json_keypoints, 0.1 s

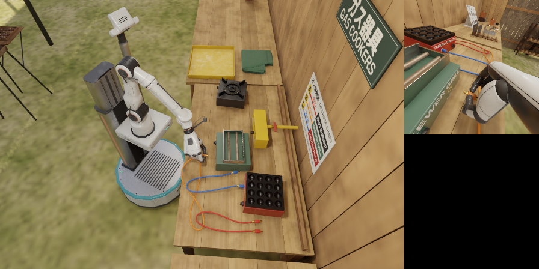R 565 -23 861, 35 18 -92, 44 -90 -1, 3, tips 29 48 155, 26 78 157, 9 64 88, -14 61 79, -31 60 72. Base. Camera 984 -761 2212, -31 52 -80, 88 48 -2
{"arm": {"points": [522.3, -44.6, 970.9, 559.9, -12.7, 860.9, 569.9, -32.9, 860.8], "thumb": [28.7, 47.6, 155.2], "index": [26.0, 78.5, 157.1], "middle": [9.4, 64.5, 88.3], "ring": [-14.0, 61.0, 78.8], "little": [-31.3, 59.5, 71.6]}, "base": [0.0, 0.0, 0.000]}

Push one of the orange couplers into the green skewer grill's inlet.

{"arm": {"points": [522.2, -44.5, 971.0, 560.3, -13.7, 861.0, 569.2, -31.9, 860.8], "thumb": [30.5, 67.2, 145.5], "index": [29.9, 61.4, 146.1], "ring": [-14.4, 61.6, 79.3], "little": [-31.3, 59.4, 71.5]}}
